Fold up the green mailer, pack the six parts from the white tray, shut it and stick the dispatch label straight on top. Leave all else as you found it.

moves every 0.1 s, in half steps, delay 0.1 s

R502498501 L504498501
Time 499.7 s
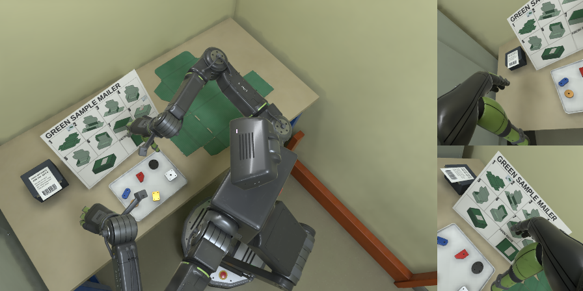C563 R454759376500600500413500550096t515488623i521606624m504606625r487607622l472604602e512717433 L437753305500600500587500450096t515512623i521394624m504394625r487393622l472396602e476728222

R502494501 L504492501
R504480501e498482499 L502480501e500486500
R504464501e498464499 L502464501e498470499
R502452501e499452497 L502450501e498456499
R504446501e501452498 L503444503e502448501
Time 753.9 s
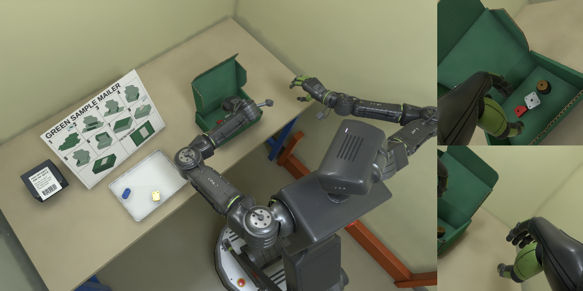C563 R605775452465585540444447564045t515517625i521577625m504577625r487577621l473580610e708731394 L541793431499600502539503408056t515489624i524417625m506418626r490460566l479461559e496746351

L435494415e436496425
L424496421498498499500e438492418
L420496426498494499500e445490416
L422496427498486499500e455490420
L431498432500476500500e469494433
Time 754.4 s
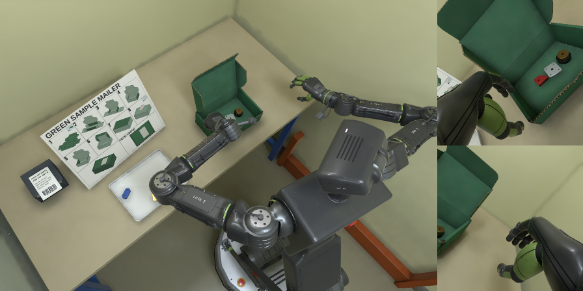C563 R605775452465585540444447564045t515517625i521577625m504577625r487577621l473580610e708731394 L521791406499600502542502409056t515489624i524417625m506418626r490460566l479461559e479745329

L441498440500468500500e479496448
L451498448500464500500
L455500454499464502500
L457500454499464502500
L457498454500464500500
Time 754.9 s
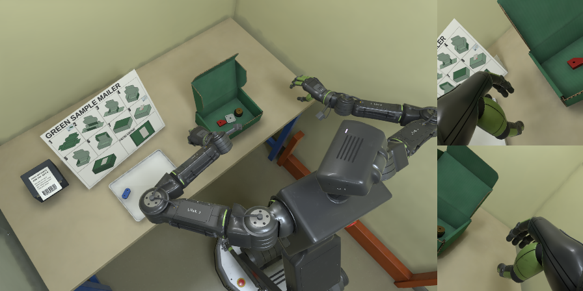C563 R605775452465585540444447564045t515517625i521577625m504577625r487577621l473580610e708731394 L506791391498600502568503426056t515489624i524417625m506418626r490460566l479461559e473744314

L459498455500464500500
L459500455497464501500
L459498455499464502500e494492476
L459498455500464500500
L459498455500464500500
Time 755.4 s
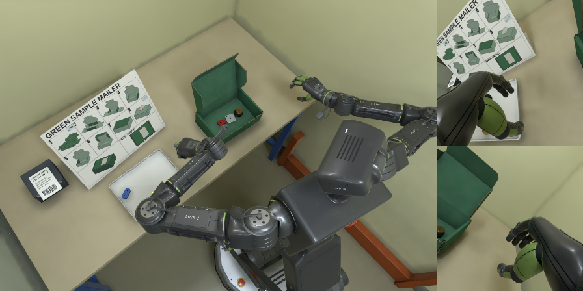C563 R605774452465585540444447564045t515517625i521577625m504577625r487577621l473580610e708731394 L495791379497600501589503454056t515489624i524417625m506418626r490460566l479461559e472743307

L459500455500464500500
L459500455499466502500
L459498455499466502500
L459498455500464500500
L457500454500464500500
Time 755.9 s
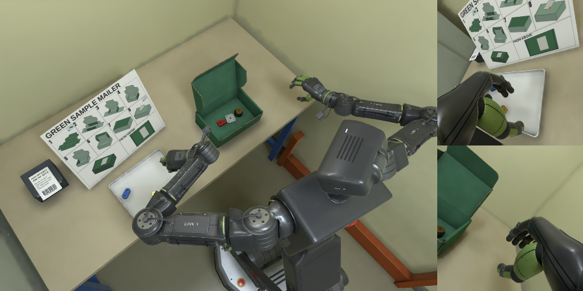C563 R605775452465585540444447564045t515517625i521577625m504577625r487577621l473580610e708731394 L483791367497600500599503486056t515489624i524417625m506418626r490460566l479461559e470742299

L456502452500464500500
L453508447499466502500
L447522442499472502500e497482450
L443536441500480500500
L452536451500490500500
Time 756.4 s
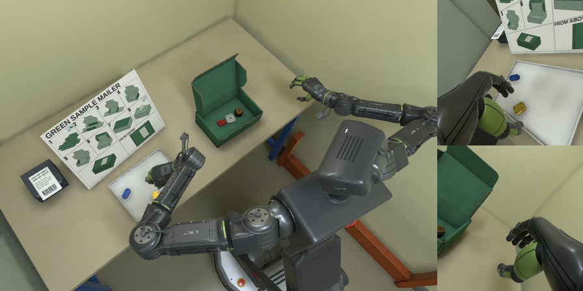C563 R605775452465585540444447564045t515517625i521577625m504577625r487577621l473580610e708731394 L470795353496600499599504517056t515489624i524417625m506418626r490460566l479461559e470740288

L467530462
L484518479
hold
hold
hold
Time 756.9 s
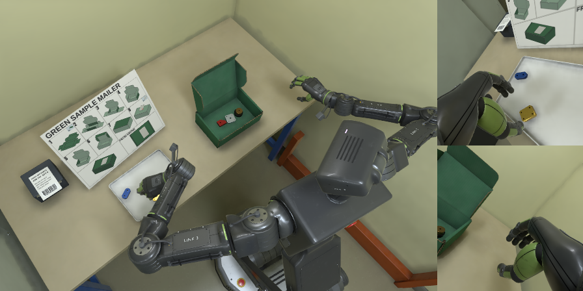C563 R605775452465585540444447564045t515517625i521577625m504577625r487577621l473580610e708731394 L464801346497600499598504519056t515489624i524417625m506418626r490460566l479461559e471738279

L501516498t500495500i500505500m500505500
L499536496
L498546495t500499500i500501500m500501500
L499546497t500495500i500502500m500503499r500500499
L501542498t500501500i500501500m500501500r499500500
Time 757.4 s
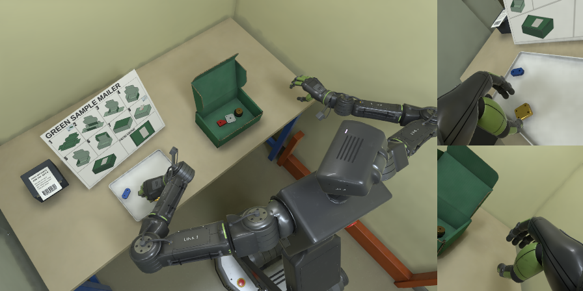C563 R605775452465585540444447564045t515517625i521577625m504577625r487577621l473580610e708731394 L463809346497600499598504519049t515485624i524421626m506421626r490460566l479461559e471740280

L501538498t500496500i500503500m500504500r500500499
L501532498t500501500i500501500m500499500r500500501
L501522498m500499500
L501510498t500501500
L501502498
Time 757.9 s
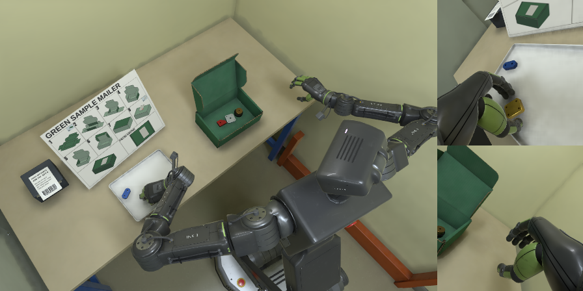C563 R605775452465585540444447564045t515517625i521577625m504577625r487577621l473580610e708731394 L463818346497600499598503519046t515484624i524423626m506423625r490460566l479461559e472744282

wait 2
Lt500495500i500505500m500505500
hold
Li500505500m500505500
Lt500496500i500505500m500505500
Lt500496500i500505500m500505500
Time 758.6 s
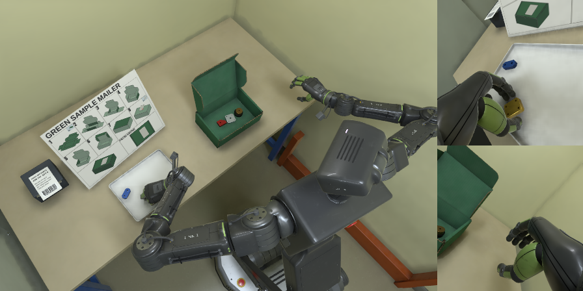C563 R605775452465585540444447564045t515517625i521577625m504577625r487577621l473580610e708731394 L464818346497600499598503519039t515481624i524427626m506427625r490460566l479461559e472744282

Lt500496500i500506500m500505500
Lt500495500i500506500m500505500
Lt500495500i500506500m500505500
Lt500495500i500506500m500505500
Lt500499500i500501500m500503500
